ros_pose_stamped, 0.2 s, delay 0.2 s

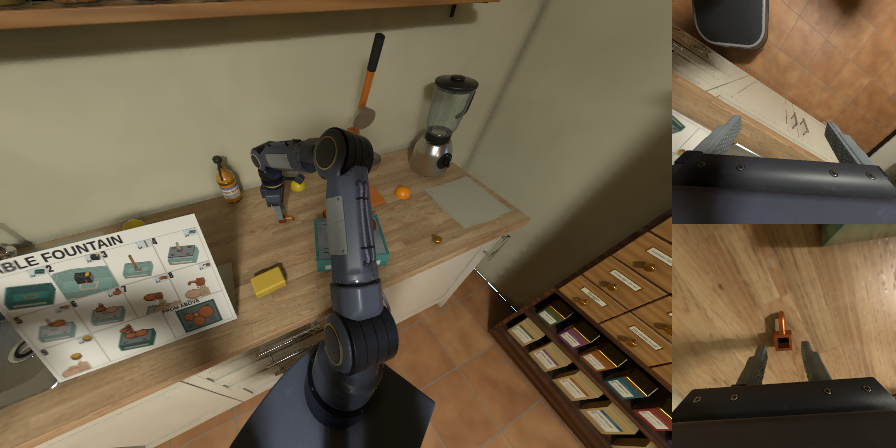R 525 -425 51, 0 0 -100, -65 76 0, 44. L 392 398 213, 0 0 -100, 0 100 0, 110. Base. Head -54 48. Camera 19 -64 638, 39 -54 -74, -81 -59 0
right_pose: {position: {x: 0.5254, y: -0.4246, z: 0.0512}, orientation: {x: 0.346, y: -0.938, z: -0.001, w: 0.002}}
right_gripper: {position: 0.0440}
left_pose: {position: {x: 0.3919, y: 0.3978, z: 0.2131}, orientation: {x: 0.000, y: -1.000, z: 0.000, w: 0.001}}
left_gripper: {position: 0.1100}
base: {forward: 0.0000, left: 0.0000, turn_left: 0.000}
head: {pan: -0.942, tilt: 0.837}

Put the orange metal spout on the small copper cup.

right_pose: {position: {x: 0.5252, y: -0.4245, z: 0.0326}, orientation: {x: 0.342, y: -0.940, z: -0.003, w: -0.002}}
base: {forward: 0.0001, left: 0.0000, turn_left: 0.001}
